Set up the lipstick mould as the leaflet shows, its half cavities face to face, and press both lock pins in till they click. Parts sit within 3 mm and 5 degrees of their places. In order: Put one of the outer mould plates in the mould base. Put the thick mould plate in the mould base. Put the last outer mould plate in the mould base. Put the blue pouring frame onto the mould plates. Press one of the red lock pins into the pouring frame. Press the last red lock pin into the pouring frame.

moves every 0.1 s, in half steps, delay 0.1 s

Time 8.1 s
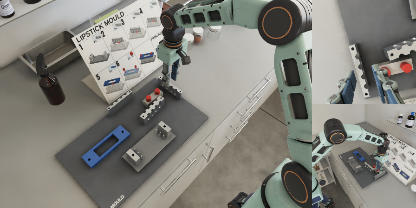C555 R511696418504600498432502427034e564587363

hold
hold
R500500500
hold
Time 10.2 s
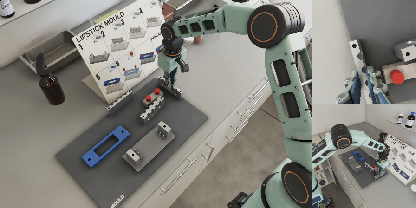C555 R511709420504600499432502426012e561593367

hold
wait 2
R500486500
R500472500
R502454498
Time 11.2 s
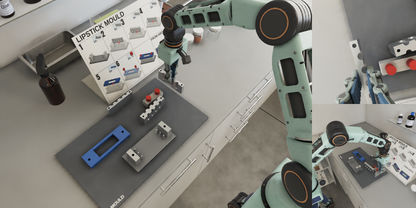C555 R511694419504600499433502426012e565586362

R486468462498474500500
R483484457500470500500
R483494457500468500500
R485498458500470500500
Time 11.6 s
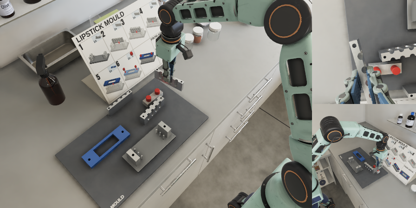C555 R508688410504600500452502412012e566581358

R485498456498470500500
R485498456498470500500
R483500455500470500500
R483500455500468500500
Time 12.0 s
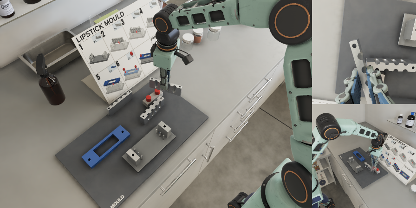C555 R506688402504600501471502404012e566579355

R483498455500468500500
R485498456498470500500
R483498455498470500500
R485498458500470500500
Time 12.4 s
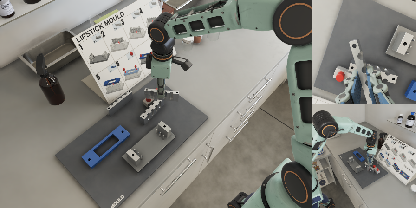C555 R502688392504600502495502400012e565577352

R485500458500470500500
R485500456500470500500
R485498458500470500500
R485498458498470500500
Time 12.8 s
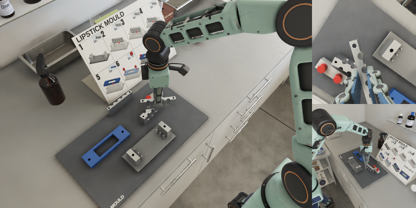C555 R499688383504600503518502402012e565575349

R485498458498470500500e502498498
R485500458500468500500
R483500455500468502500
R484500453500470500500
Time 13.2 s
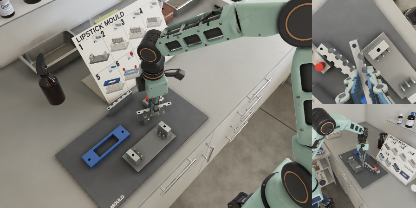C555 R496688375503600503541502409012e565574348

R485500454500470500500
R485500456500470500500
R485500456498470500500
R484506460498472500500
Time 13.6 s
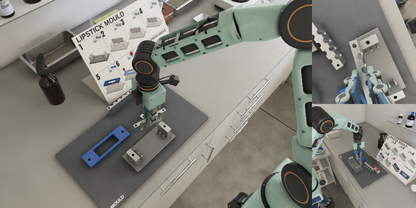C555 R492688365502600504561502421012e563574347

R487514466500476500500
R492522480500486502500
R496524491
R500516500
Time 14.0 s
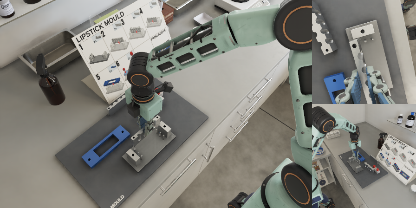C555 R490692359501600504572502431012e561575348

R500504500500500500500
hold
hold
R500504500
